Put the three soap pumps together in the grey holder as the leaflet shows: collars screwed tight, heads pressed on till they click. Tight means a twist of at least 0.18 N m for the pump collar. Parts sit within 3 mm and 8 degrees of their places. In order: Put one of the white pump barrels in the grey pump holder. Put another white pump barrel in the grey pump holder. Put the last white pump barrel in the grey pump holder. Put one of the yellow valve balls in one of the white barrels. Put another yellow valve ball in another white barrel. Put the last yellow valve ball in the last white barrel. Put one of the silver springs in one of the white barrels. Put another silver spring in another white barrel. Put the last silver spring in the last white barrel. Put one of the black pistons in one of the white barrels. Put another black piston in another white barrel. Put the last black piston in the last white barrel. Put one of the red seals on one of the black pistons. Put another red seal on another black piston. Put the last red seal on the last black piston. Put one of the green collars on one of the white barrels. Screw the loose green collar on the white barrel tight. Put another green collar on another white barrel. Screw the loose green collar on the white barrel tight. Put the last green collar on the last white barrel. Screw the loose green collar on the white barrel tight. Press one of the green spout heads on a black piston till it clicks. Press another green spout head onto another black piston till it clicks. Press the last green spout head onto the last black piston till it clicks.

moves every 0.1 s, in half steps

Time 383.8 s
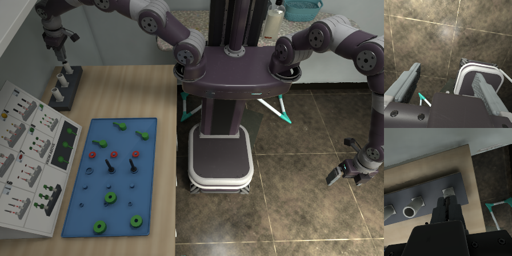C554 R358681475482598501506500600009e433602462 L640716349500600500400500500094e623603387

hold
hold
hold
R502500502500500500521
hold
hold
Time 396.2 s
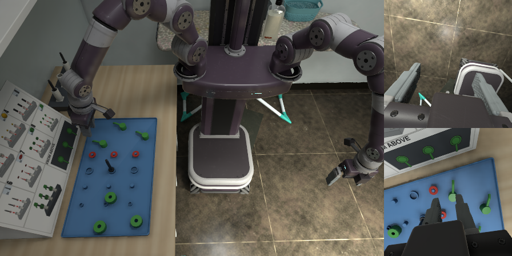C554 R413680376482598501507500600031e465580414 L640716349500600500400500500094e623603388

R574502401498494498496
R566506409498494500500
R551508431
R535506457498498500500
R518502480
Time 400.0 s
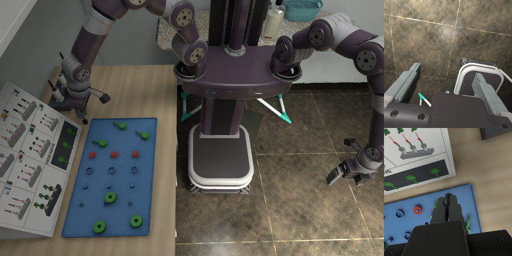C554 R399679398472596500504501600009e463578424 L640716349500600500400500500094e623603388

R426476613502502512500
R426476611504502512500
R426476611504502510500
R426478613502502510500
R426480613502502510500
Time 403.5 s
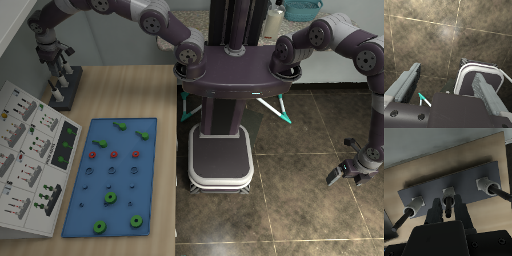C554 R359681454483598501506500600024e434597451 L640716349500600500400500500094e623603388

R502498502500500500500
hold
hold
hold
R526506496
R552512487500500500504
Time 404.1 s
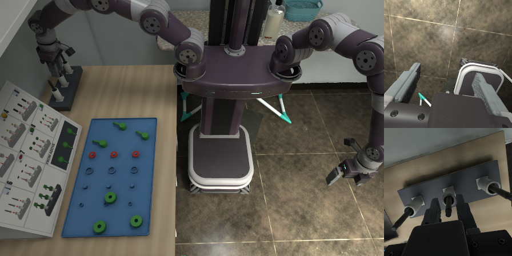C554 R361682453483598501506500600030e435596450 L640716349500600500400500500094e623603388

R575514461500502500500
R589516435500502500504
R591516413
R588516401500500498504
R586516397
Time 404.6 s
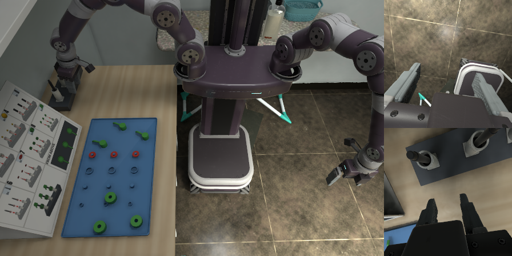C554 R383687434482598502507499600042e447585440 L640716349500600500400500500094e623603388

R584516395
R582514395
R582514393
R580516391
R580518389498498500500
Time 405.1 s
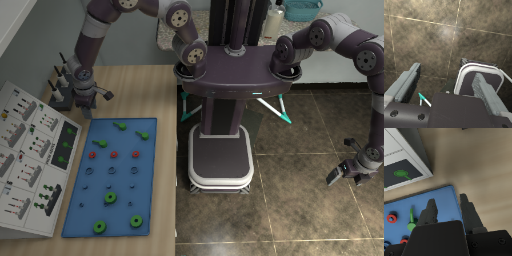C554 R402691407482598502508499600042e457582425 L640716349500600500400500500094e623603388

R580516389496496500500
R578516391496496498500
R574514397498496498500
R570514405
R553512427498498498500
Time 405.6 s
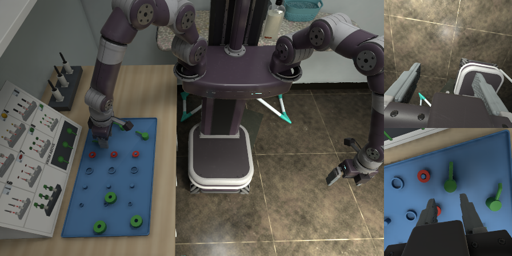C554 R424695375482598502505499600042e466585409 L640716349500600500400500500094e623603388

R535508453
R518502478
R506500494498498500500
hold
hold
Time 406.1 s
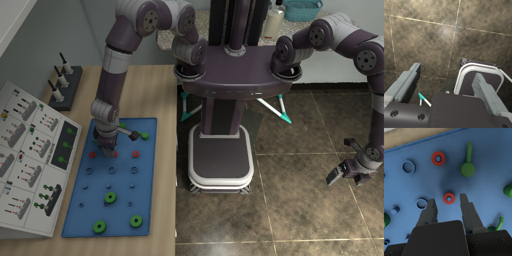C554 R428697369482598501503500600042e468586405 L640716349500600500400500500094e623603388

R504516504e484514480 Le496504496
R504532504
R502530502
R502520502
R502514504
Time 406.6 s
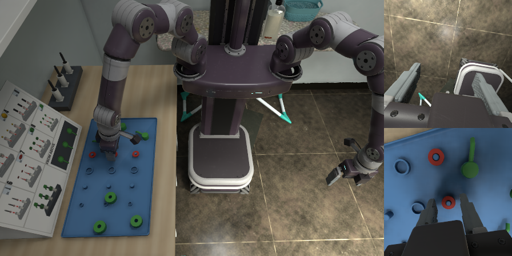C554 R429703369483598501503500600042e465589403 L640716349500600500400500500094e623603388

R502512504
R502508502
R502504502
hold
hold
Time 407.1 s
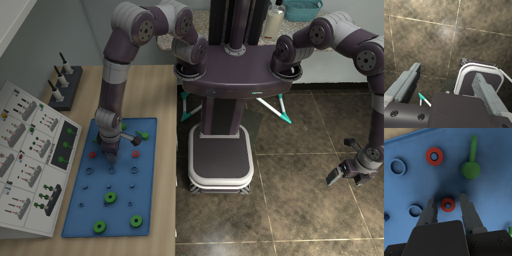C554 R429705369483598500503500600042e465591402 L640716349500600500400500500094e623603388

R504498502500500500484
hold
hold
hold
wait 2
R502500502500500500494
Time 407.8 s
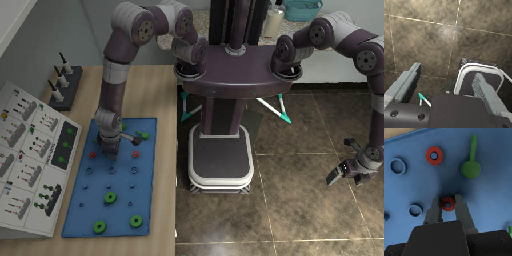C554 R429705369483598501503500600026e465591402 L640716349500600500400500500094e623603388

hold
hold
hold
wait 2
R502486504
R500470506
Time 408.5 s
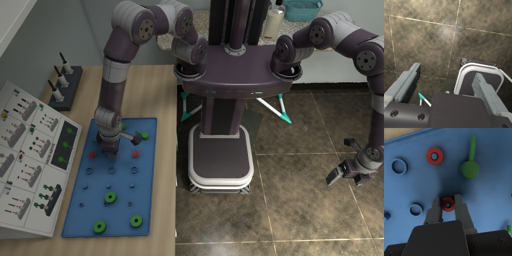C554 R429703369483598501503500600025e465590402 L640716349500600500400500500094e623603388

R490462514
R476458528500500502500
R451454551502500506500
R429452573502500508500
R413454587504500510500
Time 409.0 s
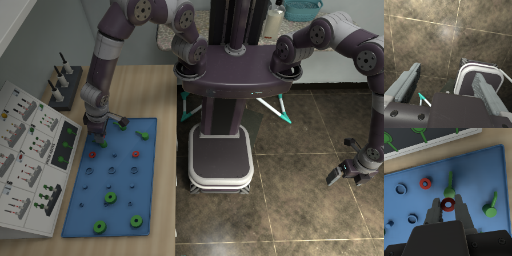C554 R418692379480598500503500600025e464582412 L640716349500600500400500500094e623603388

R406454592504500514500
R406456592504500514500
R408458593506500514500
R406456592506500516500
R404454592504500516500
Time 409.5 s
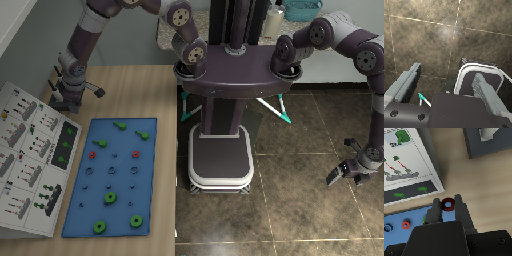C554 R390679407467594503502497600025e459578426 L640716349500600500400500500094e623603388

R406456592504500514500
R406460592504498514500
R409466589504498512500
R415472581504500510500
R435480561502500508500
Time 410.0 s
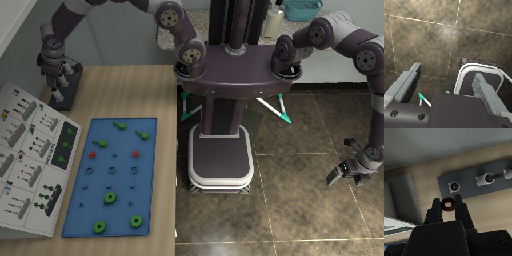C554 R368671428459591505501495600025e450580437 L640716349500600500400500500094e623603388

R455488539502500506500
R480494522
hold
R502500502
hold
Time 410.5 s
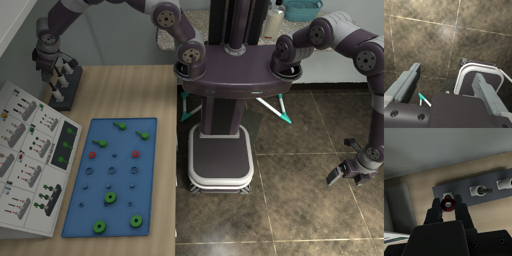C554 R362669433457590506501494600025e448582439 L640716349500600500400500500094e623603388

hold
R500508502
R500516502
R500516502
R500510502
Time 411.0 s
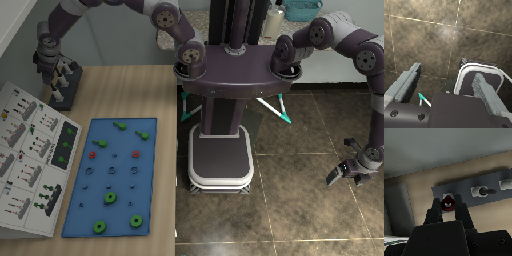C554 R361672433457590506501494600025e446583439 L640716349500600500400500500094e623603388

R500506502
R498504502
R498504502
R498502502
R500502502
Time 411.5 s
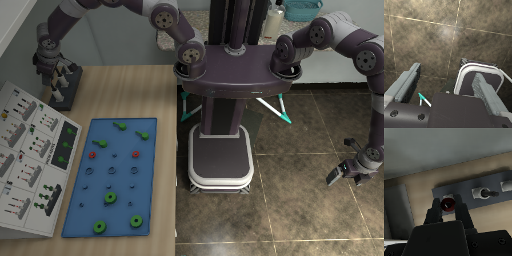C554 R360674433457590506501494600025e445585439 L640716349500600500400500500094e623603388

R502502502
R508504504
R510508504498500500500
R508508502498500498500
R504508502500500494500
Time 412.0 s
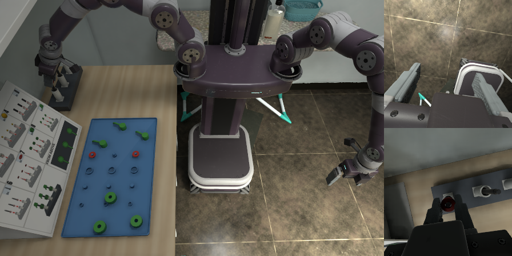C554 R361675433457590505501495600025e445585439 L640716349500600500400500500094e623603388

R500508502500500484500
R498512504500500476500
R500520504500500476500
R500524500500500480500
R502524500500500482500
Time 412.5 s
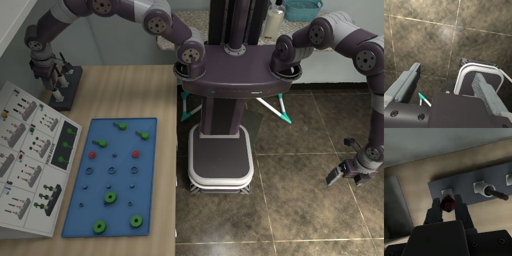C554 R360680433475597506501494600025e438592439 L640716349500600500400500500094e623603388

R504524500498500484500
R504520502498500490500
R504514502
R504506502
hold
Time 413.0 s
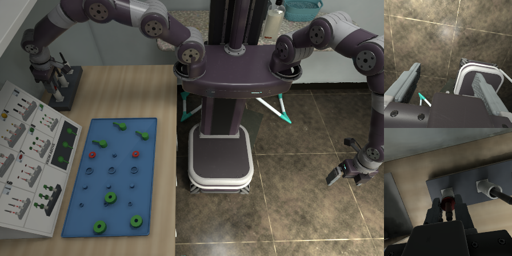C554 R360684433483598505500495600025e434597439 L640716349500600500400500500094e623603388

hold
hold
R502500502500500500517
hold
hold
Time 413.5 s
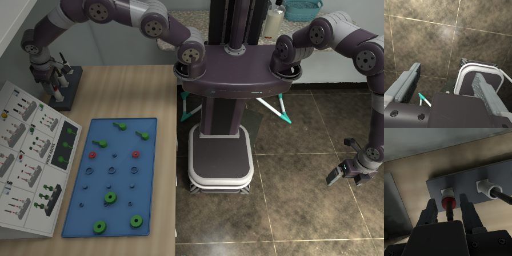C554 R360684433483598505500495600042e434597439 L640716349500600500400500500094e623603388

hold
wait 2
R526494492500498500500
R550488477
R577488455498496500500
R595496436498492498504
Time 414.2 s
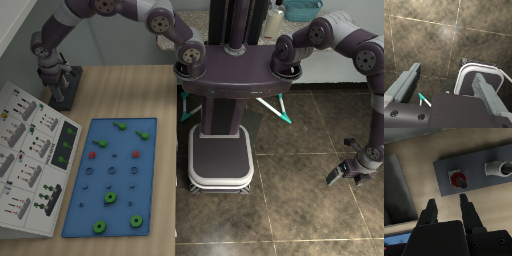C554 R373683425483598504497495600043e440590436 L640716349500600500400500500094e623603388

R599506420498492498500
R596516408496492498497
R586524395496492498500
R578528387496494498500
R570530385496496500500
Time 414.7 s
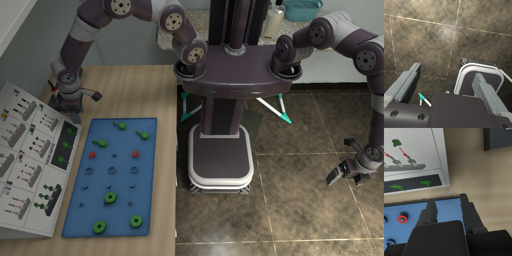C554 R394688400483598501491497600043e452584423 L640716349500600500400500500094e623603388

R564532385496498500500
R556530387494498500500
R550528395
R539522421
R527514448
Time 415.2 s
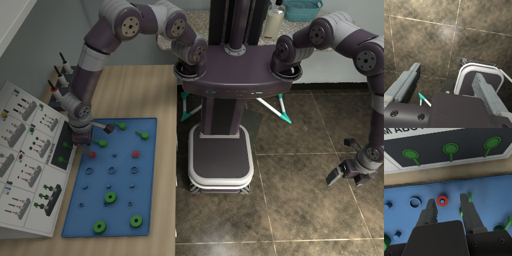C554 R407696371482598499490499599043e456590407 L640716349500600500400500500094e623603388

R514506476
hold
hold
hold
R502516502
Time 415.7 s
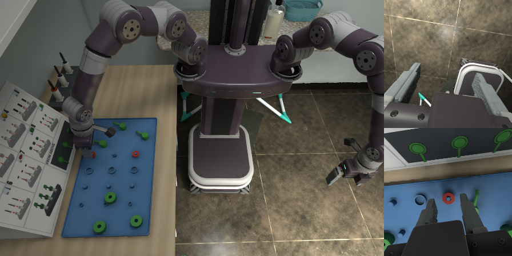C554 R409697368483598498490500599043e457591405 L640716349500600500400500500094e623603388

R500532500
R500530502
R502522502
R502514502
R502510502
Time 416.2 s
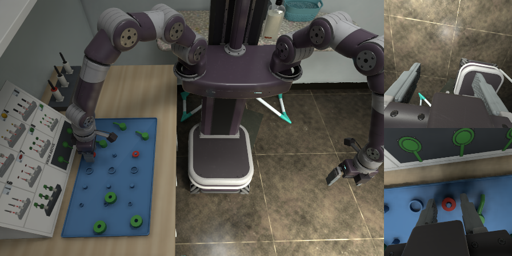C554 R408704368483598499490500599043e454596403 L640716349500600500400500500094e623603388

R504508504
R504506502
hold
hold
R502498504498500500483
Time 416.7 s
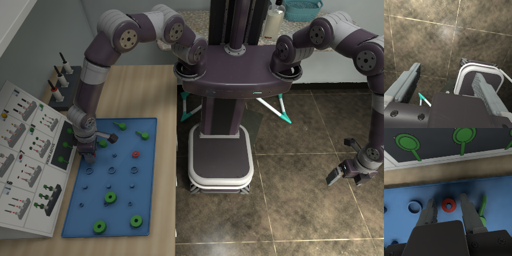C554 R409705368483598498490500599043e454596403 L640716349500600500400500500094e623603388

hold
hold
hold
hold
hold
R502498502500500500495
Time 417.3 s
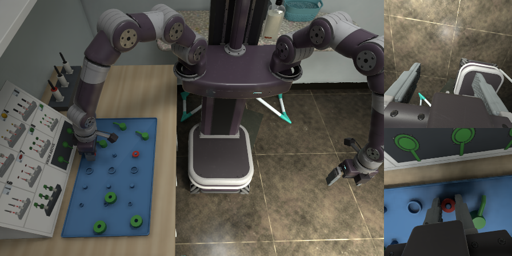C554 R408705368483598498490501599026e454596403 L640716349500600500400500500094e623603388

hold
R502498502500500500495
hold
hold
R504486502
R502472504
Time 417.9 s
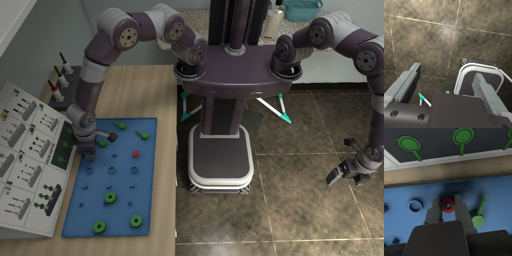C554 R409703368483598498490500599025e454596403 L640716349500600500400500500094e623603388

R496462516
R487458532500500502500
R473456558500502504500
R459456583502502508500
R448458599502500508500
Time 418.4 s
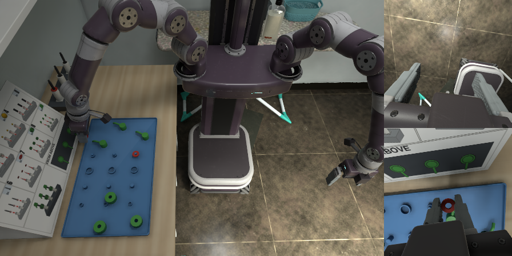C554 R401692383479598498490500600025e455587413 L640716349500600500400500500094e623603388

R444460607502500510500
R444460609502502512500
R444458609502502512500
R444456609502502512500
R442458609504500512500
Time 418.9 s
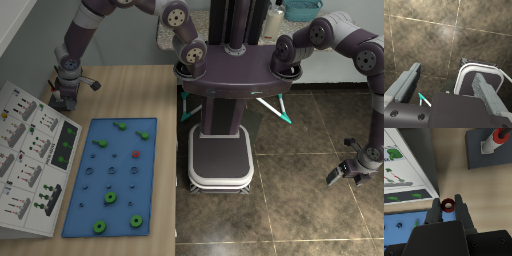C554 R387682409470595498491500600025e455580430 L640716349500600500400500500094e623603388

R440460609504500512500
R438462607502500512500
R438464607502500512500
R438468609502500510500
R440474601502500510500
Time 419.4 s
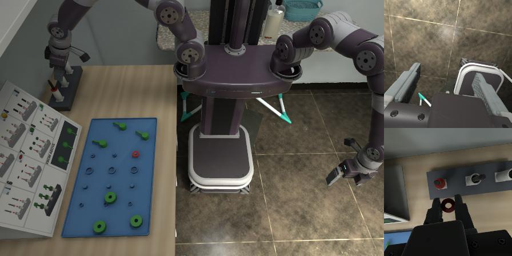C554 R369671440460592499490497599025e452579444 L640716349500600500400500500094e623603388

R445482589502500510500
R455490569
R469496548500500504500
R486498526
hold
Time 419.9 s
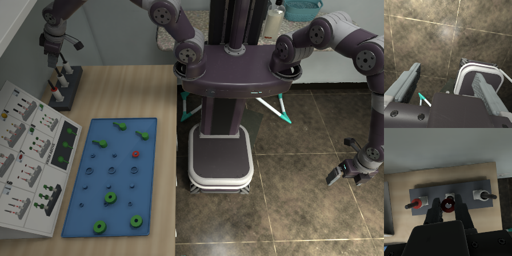C554 R360669453457590499490497599025e447583451 L640716349500600500400500500094e623603388

hold
hold
R502508502
R500518504
R500516504
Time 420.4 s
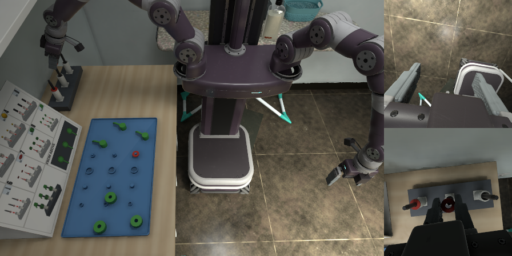C554 R359671454457590499490496599025e446584451 L640716349500600500400500500094e623603388

R502512504
R502508504
R500506502
R498504502
R498504502
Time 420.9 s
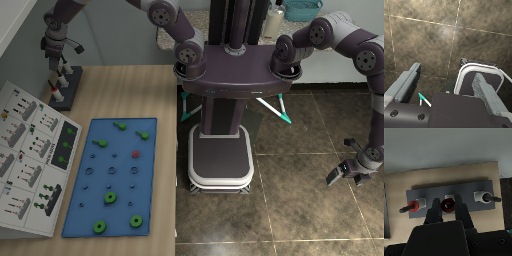C554 R359674454457590499490496599025e445585451 L640716349500600500400500500094e623603388

hold
R504502504
R508506504
R510508504
R508508502500500498500
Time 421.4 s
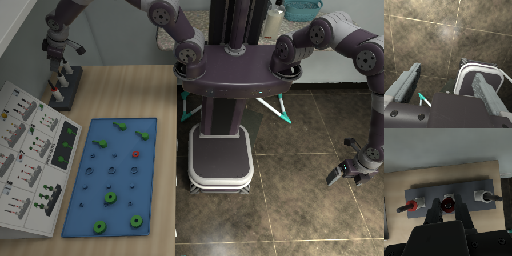C554 R359675454456590499490496599025e444585451 L640716349500600500400500500094e623603388

R504508502500500494500
R500510502502500484500
R500512504502500476500
R500518504502500476500
R502522502502500480500
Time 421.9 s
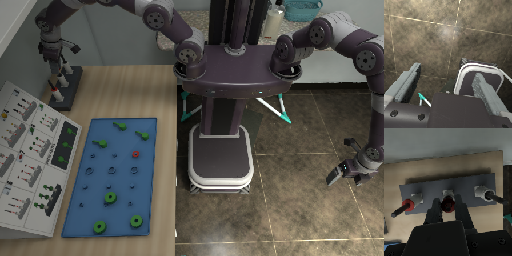C554 R359679454473596501489497599025e439591451 L640716349500600500400500500094e623603388

R502526500502500482500
R502524500502500484500
R504520502502500490500
R504514502
hold
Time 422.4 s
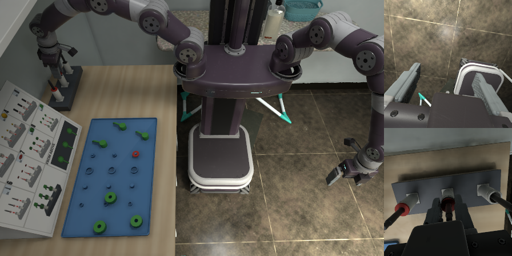C554 R359685454483598502489496599025e433597450 L640716349500600500400500500094e623603388

hold
hold
R502500502
R502500502500500500517
hold
hold
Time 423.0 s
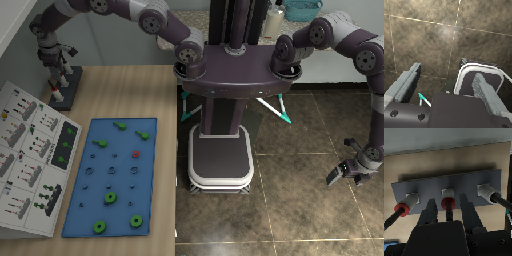C554 R359685454483598502489496599042e433598450 L640716349500600500400500500094e623603388

hold
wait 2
R526494494
R550490485
R575492463498502500500
R593500440498504500504
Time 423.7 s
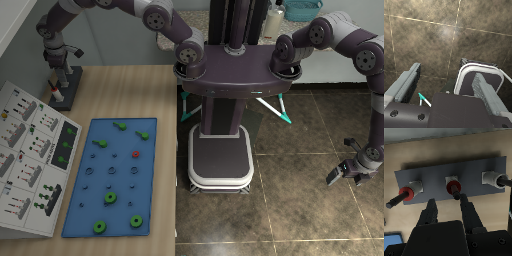C554 R369684449482598502490496599042e439590448 L640716349500600500400500500094e623603388

R599510424498504500500
R599516416498506498497
R597518412498506498500
R595518410498506498500
R595516410496506498500
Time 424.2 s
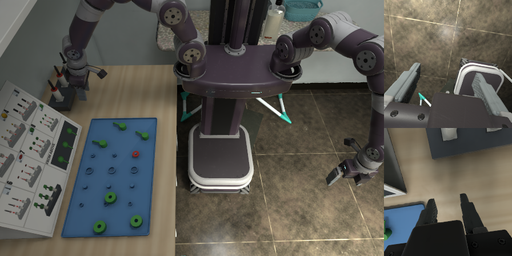C554 R395688426482598502495497600043e453580436 L640716349500600500400500500094e623603388

R598516408496506498500
R596516408498506498500
R594514408498504498500
R596514408496504498500
R596514408496506500500
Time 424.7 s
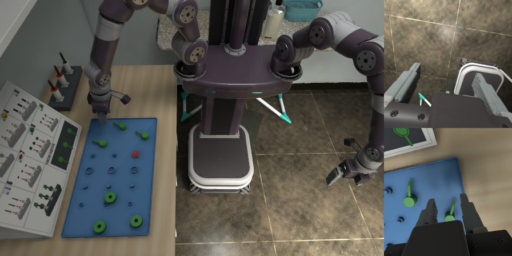C554 R420692400482598502501498600043e465578423 L640716349500600500400500500094e623603388

R596514408496506500500
R594516408496504498500
R589516411
R585514419496502498500
R567510439
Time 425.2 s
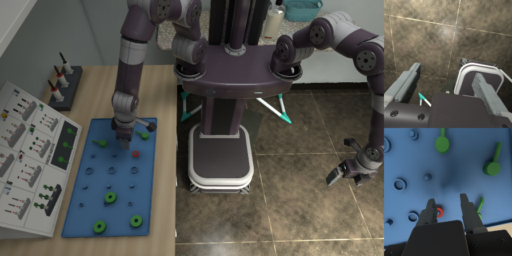C554 R444696375482598502505499600043e477581409 L640716349500600500400500500094e622603388

R545508461498502498500
R522504482
R508500494
hold
hold
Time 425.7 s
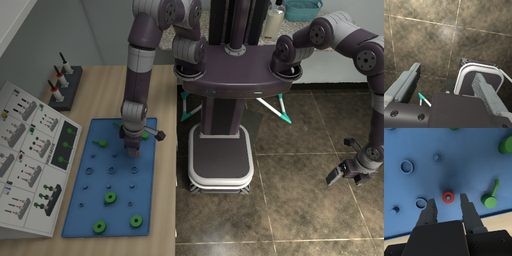C554 R449697370482598501506500600043e479583406 L640716349500600500400500500094e622603388

R500516502
R498532502
R500530502
R502520502
R504514504
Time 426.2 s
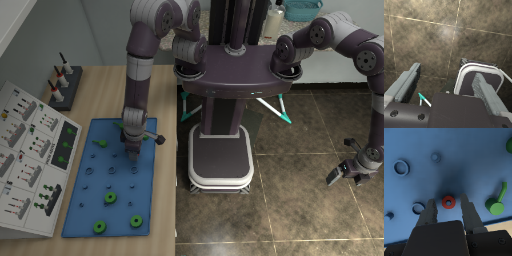C554 R449703369483598501506500600043e477586403 L640716349500600500400500500094e623603388

R502512502
R502510502
hold
hold
R502500502
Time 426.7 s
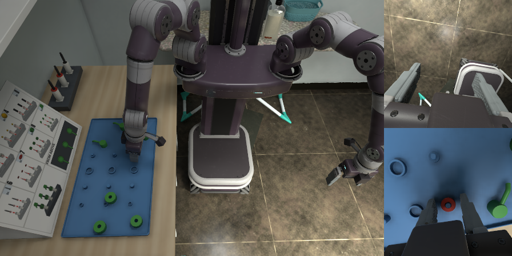C554 R449705370483598501506500600043e477588402 L640716349500600500400500500094e623603388

R502500502500500500483
hold
hold
hold
hold
hold
